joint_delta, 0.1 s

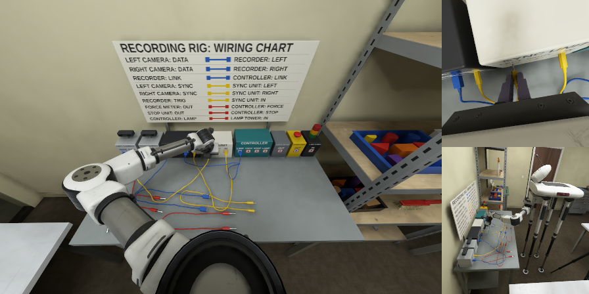R joints -63 90 103 112 -64 -63 -57, 781 68 65, 41 1 -91, 2 -100 0, 10. Torso joints 677. Base. Head 0 46. Camera 251 0 670, 70 0 -72, 0 -100 0

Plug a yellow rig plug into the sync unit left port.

R508498498485496501508490 B500500500 E501500
